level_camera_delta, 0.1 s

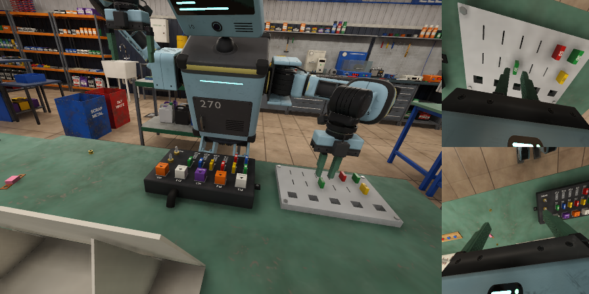R -272 36 673, 0 100 0, 99 0 -17, 110. L 321 304 481, 0 100 0, 99 0 -17, 24. Base. Camera 371, 2 44 90, 100 -6 0

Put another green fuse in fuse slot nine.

L499508502500500500497 B500500500
